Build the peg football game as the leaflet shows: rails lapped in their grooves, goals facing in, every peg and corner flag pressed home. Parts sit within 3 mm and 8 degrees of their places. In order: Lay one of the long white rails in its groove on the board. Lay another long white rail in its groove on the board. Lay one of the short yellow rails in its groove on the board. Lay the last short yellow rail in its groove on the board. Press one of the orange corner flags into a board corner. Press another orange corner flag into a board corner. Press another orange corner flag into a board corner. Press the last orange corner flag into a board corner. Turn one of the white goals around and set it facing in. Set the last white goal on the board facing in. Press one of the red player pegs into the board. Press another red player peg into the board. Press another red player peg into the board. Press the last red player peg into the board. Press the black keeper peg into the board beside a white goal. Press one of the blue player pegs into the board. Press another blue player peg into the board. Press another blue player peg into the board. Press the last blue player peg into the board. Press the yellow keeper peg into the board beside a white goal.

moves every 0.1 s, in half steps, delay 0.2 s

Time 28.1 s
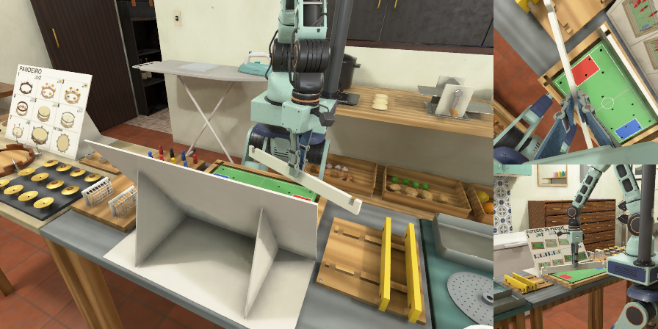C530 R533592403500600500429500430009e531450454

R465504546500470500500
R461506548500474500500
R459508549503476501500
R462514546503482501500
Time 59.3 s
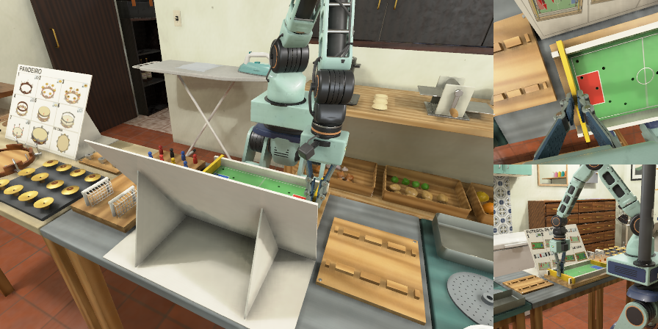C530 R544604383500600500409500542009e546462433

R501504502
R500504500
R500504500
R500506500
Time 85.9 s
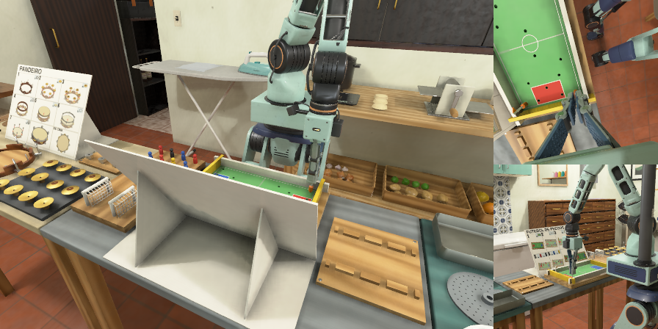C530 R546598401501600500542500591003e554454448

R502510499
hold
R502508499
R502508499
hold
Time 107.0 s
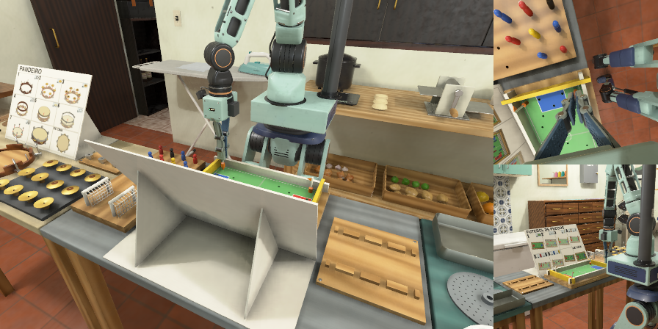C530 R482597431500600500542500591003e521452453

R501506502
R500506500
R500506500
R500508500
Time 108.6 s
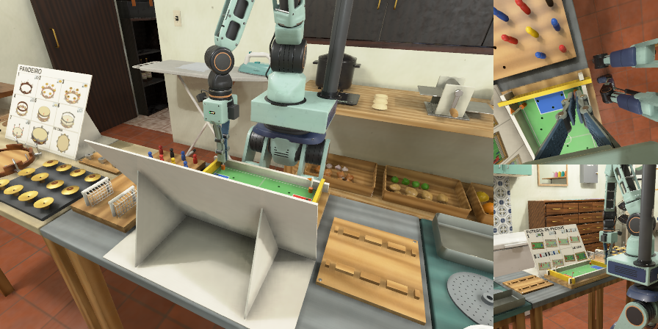C530 R482599431500600499542501591003e520453451

R500512500
R500514500
hold
hold
hold
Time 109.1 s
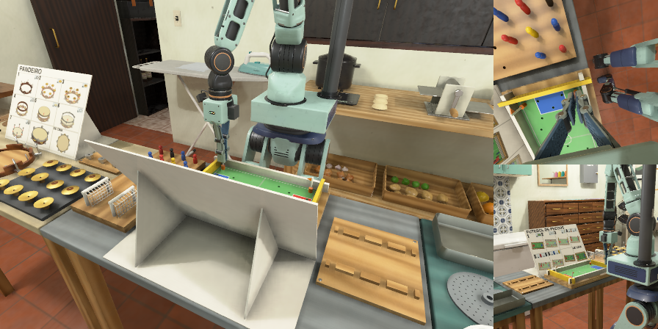C530 R482600431500600499542501591004e520453451

R503506501e503504489
R503502501502500499514
R503502501502500499504
hold
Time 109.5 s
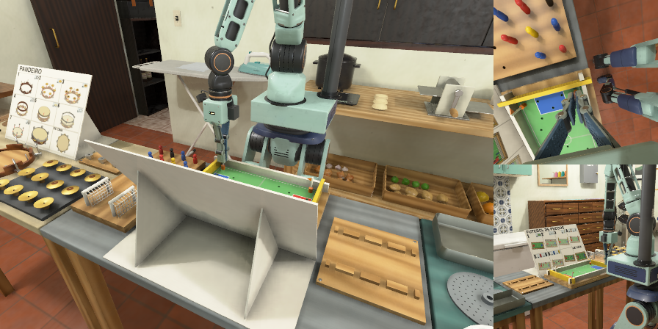C530 R482600431500600500542500591004e521453450

hold
hold
hold
R498490501
R497480499
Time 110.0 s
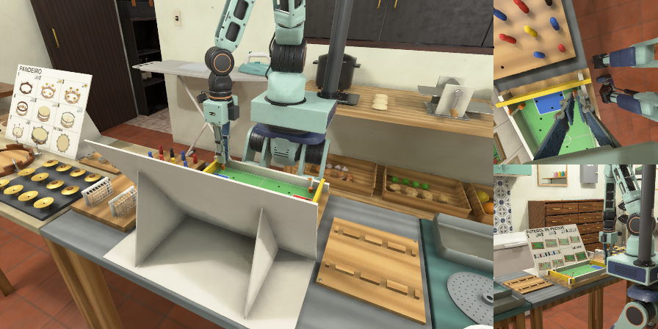C530 R483600432501600500542500591010e521453449

R495464499
R487454494
R463460480
R435476469500500500511
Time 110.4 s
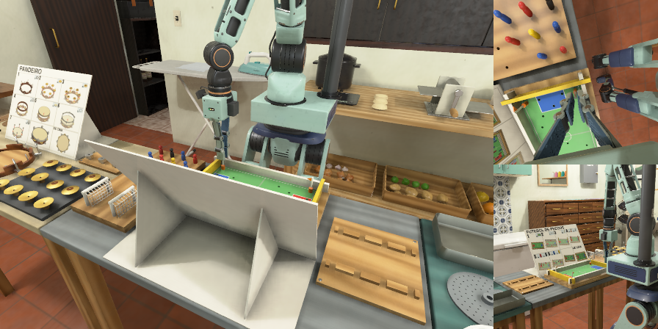C530 R482594431500600500542500591010e524450455

R418490463
R414498460500500500525
R411498460
R410498462501500502515
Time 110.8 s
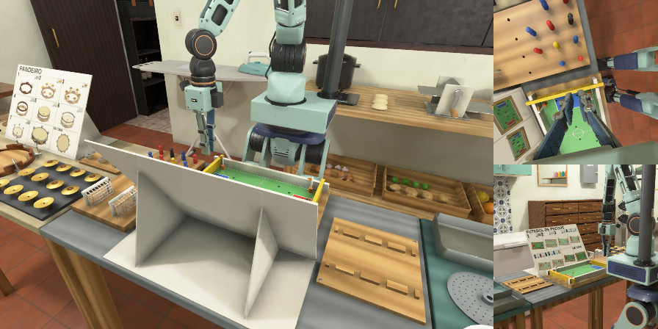C530 R467589424501600500542500591027e518454448

R414498465
R417500465498500501517
R412502466
R411502464498500501517
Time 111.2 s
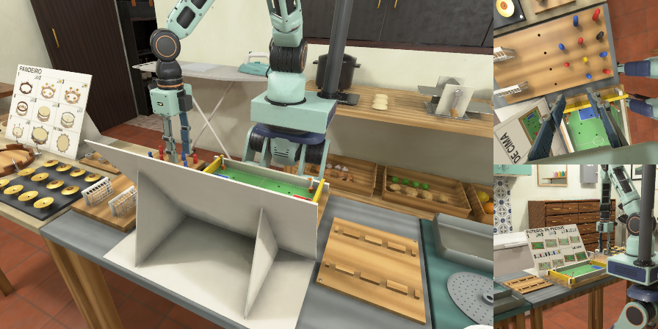C530 R448589416501600501542499591053e508462438

R412500461
R416498464499500503517
R416498464
R412500461498500501504
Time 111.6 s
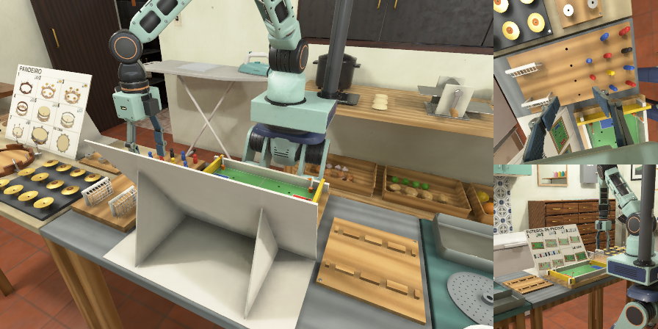C530 R429589408501600501542499591081e497473432

R410504458
R413508459
R425524463
R442542472
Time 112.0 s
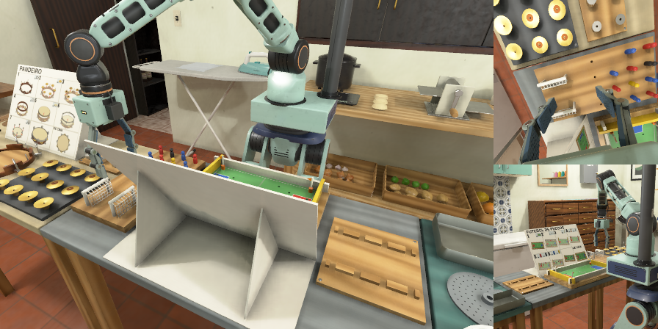C530 R411589399501600501542499591092e483488428

R467554483
R488556491
R499542498
R500526500
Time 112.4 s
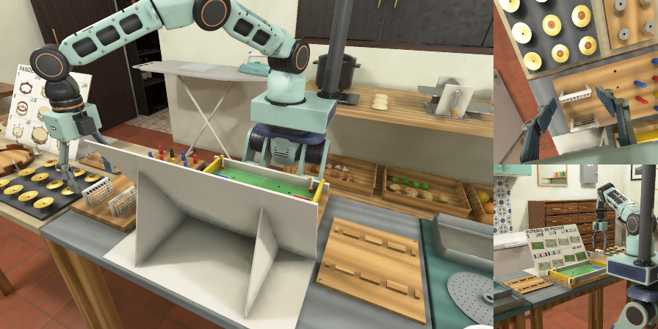C530 R400598394501600501542499591092e476501427

hold
hold
hold
hold
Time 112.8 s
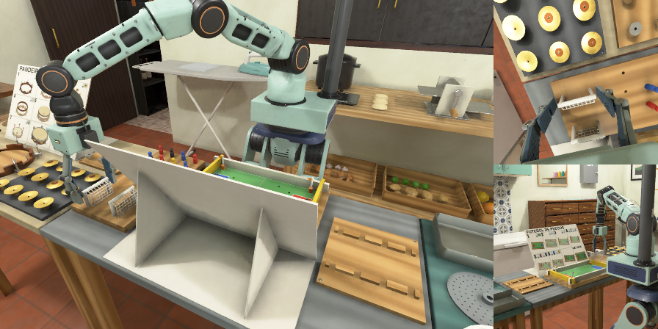C530 R400603394501600500542500591092e475502426

R501498502500500500494
R503494501500500500460
R503494501500500500460
R500498500500500500460
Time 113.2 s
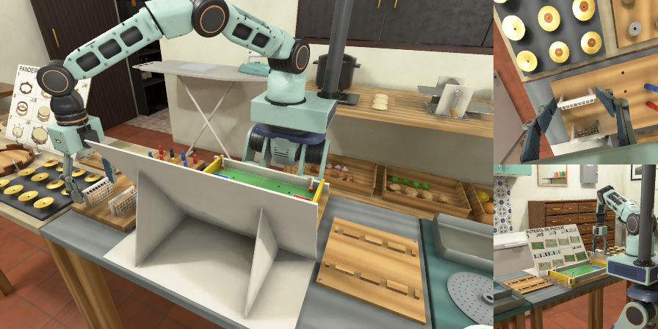C530 R401603394501600500542500591078e476501426

R500500500500500500490
R500500500500500500490
R500500500500500500490
hold
hold
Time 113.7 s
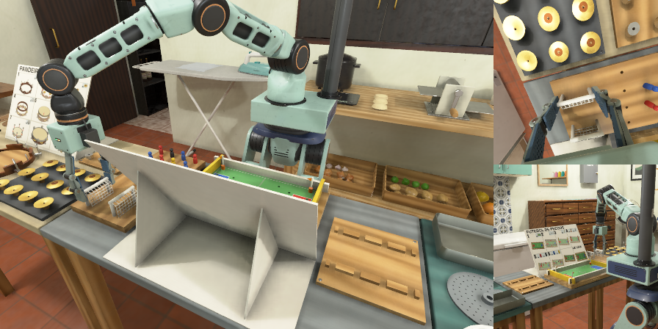C530 R401602394501600500542500591075e476501426

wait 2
R500488500
R500476500
R503464501500498500500
R504460502500492500500
R505462509500480500500
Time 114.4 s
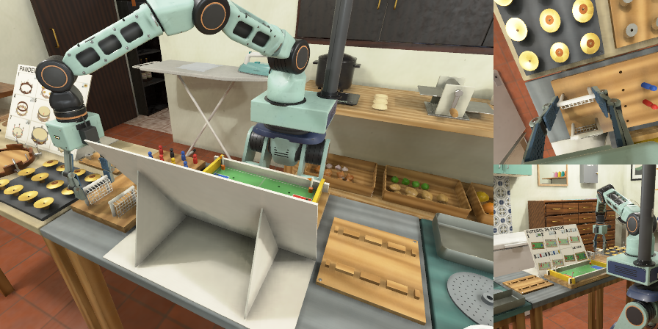C530 R401599394500600500542500591075e477498427

R508466514500470500500
R511472514500464500500
R514476512502462499500
R519482512502462499500
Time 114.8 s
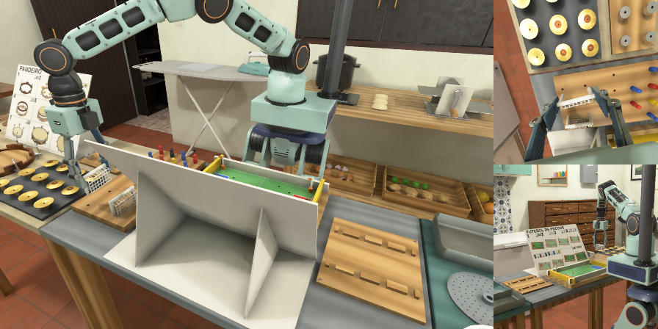C530 R402591396500600499526501597075e479491430

R523488512500462500500
R528494512500462500500
R530496515500462500500e520472507
R530500515502462499500
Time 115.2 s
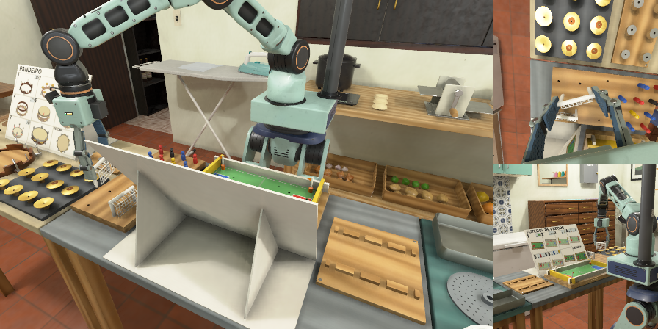C530 R406588398500600500497500600075e482485432

R527500514502464499500
R529500513500462500500
R528500516500462500500
R530500515499462498500
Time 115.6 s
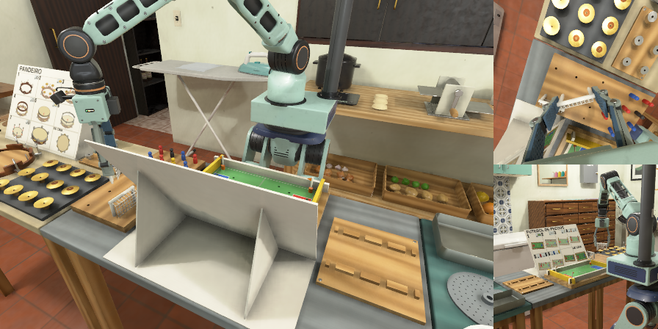C530 R413587402500600500469500595075e486479435

R528500516501464497500
R527498514500462500500
R528498516500462500500
R528498516500462500500
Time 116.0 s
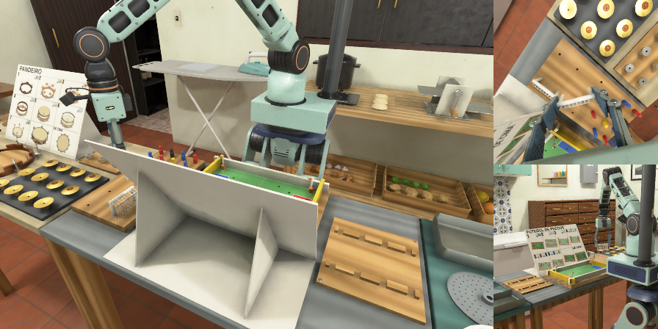C530 R419588405500600500443500582075e488474439

R524502516502462499500
R525502515502464499500
R528500516500464500500
R530500515500462500500
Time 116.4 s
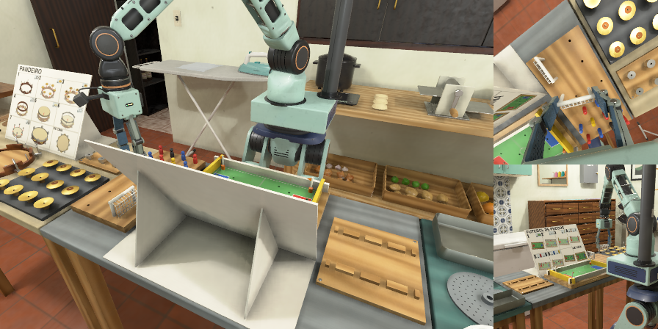C530 R425588409500600500422500562075e490469443

R530498515500462500500
R529498513499464498500
R530498515502462499500
R530498512500462500500
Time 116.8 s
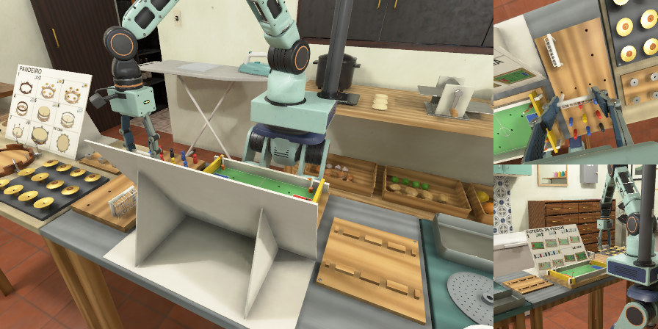C530 R431587412500600500408500538075e493465447

R533498508500464500500
R535500505500462500500
R538502501502462499500
R541502499502462499500
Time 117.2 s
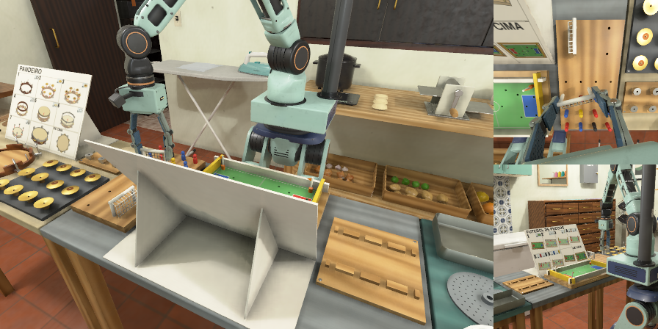C530 R438587414500600500401500510075e496461451

R539502500499462498500
R538500501499464498500
R539500500500464500500
R538500498500462500500
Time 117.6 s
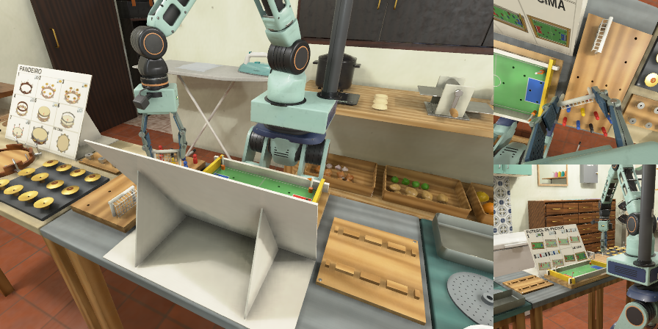C530 R446587415500600500402500481075e499458454

R539500500500460500500
R539500503500462500500
R540500502500464500500
R540500502499462498500
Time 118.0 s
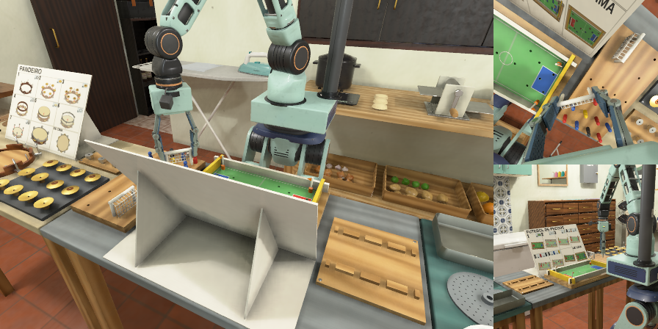C530 R455587415500600500411499454075e502456457

R538500501499462498500
R539502500500464500500
R538502498502464499500
R539502500502462499500
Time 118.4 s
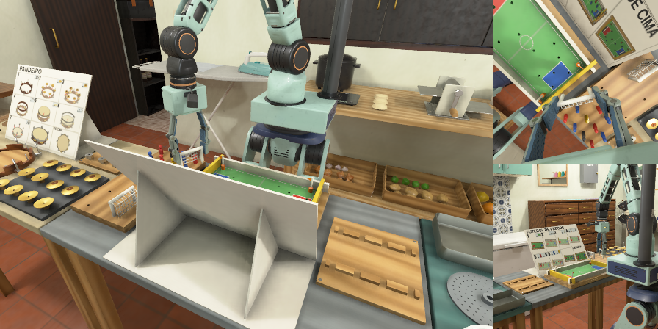C530 R463588415500600499428499431075e505454459

R538502501500462500500
R533500501498468501500
R529502502499476498500
R514502501501486497500
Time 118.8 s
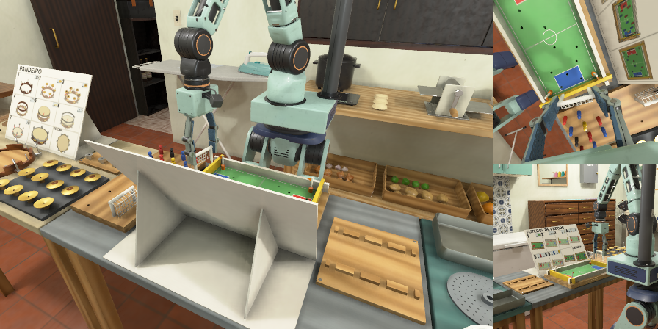C530 R472588415500600499450499413075e508452461

hold
R500500500500500500500
hold
hold
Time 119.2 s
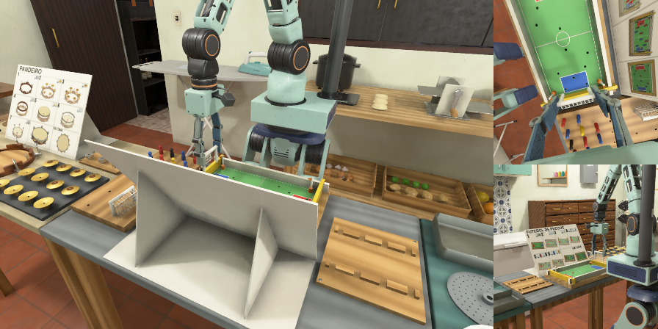C530 R475588416501600500458500409075e508452461

R500506500
R499516498
R501524497
R502526499
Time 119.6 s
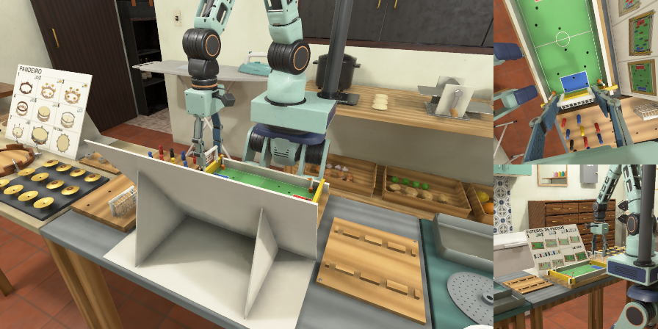C530 R475589416501600499458500409075e508452461

R502528499
R502528499
R500524500
R500518500
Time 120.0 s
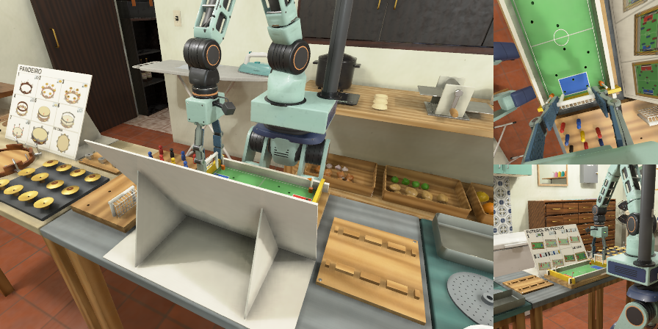C530 R475595415501600500458500409075e504455457

R500510500
hold
hold
R498502501501500502500
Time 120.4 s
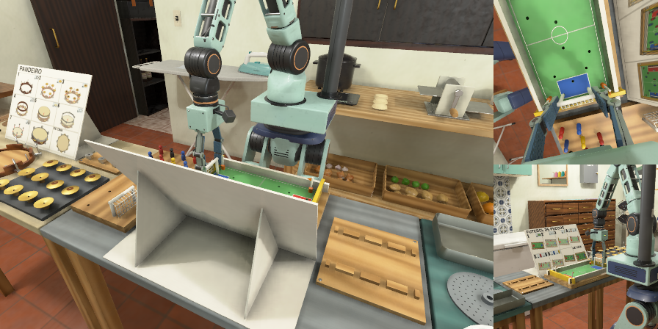C530 R475598415500600499458500409075e503456456

R498504501
R500504500
R499504498501498502500
hold
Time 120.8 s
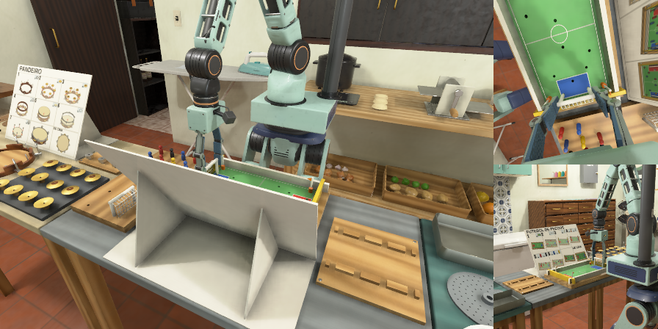C530 R475599415500600500458500409075e503456455

hold
R498500501
hold
hold
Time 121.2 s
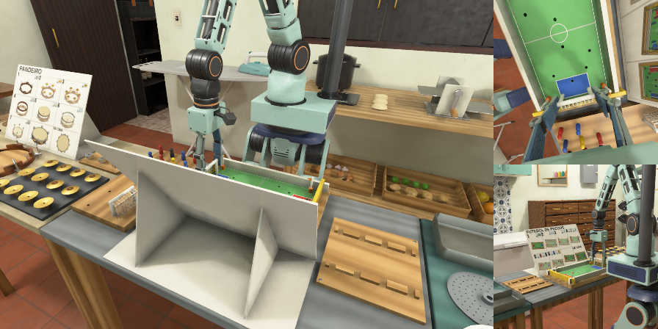C530 R474599415499600500458500409075e503456454

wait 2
R503502501
hold
R502502499
R499502498
R499504498
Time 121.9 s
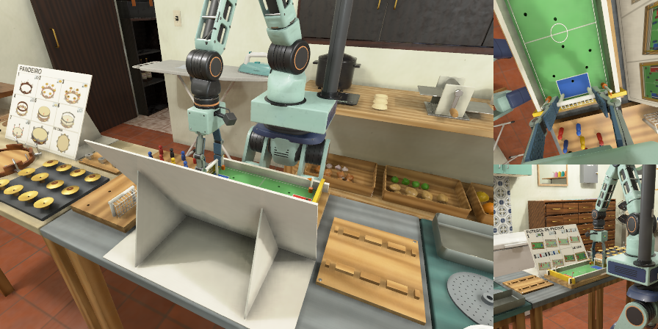C530 R475600415499600500458500409075e503456454

R500504500
R500502500
R500502500
R500502500
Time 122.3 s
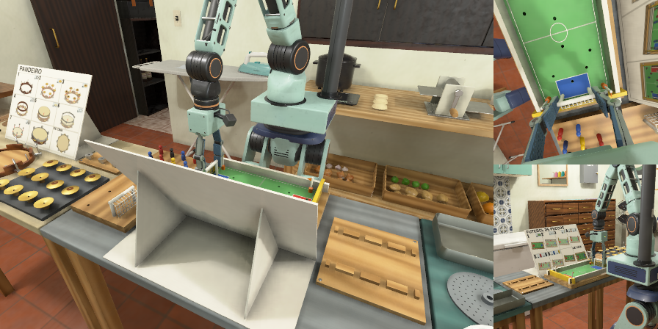C530 R475600415499600500458500409075e503457454

R500502500
R500504500
R500504500
R500504500
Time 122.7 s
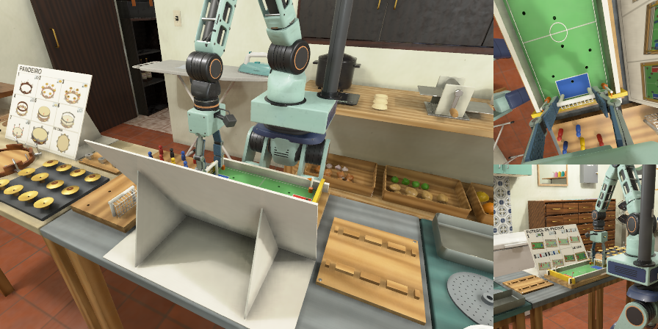C530 R475601415499600500458500409075e502457453

hold
R500504500
hold
R498504501
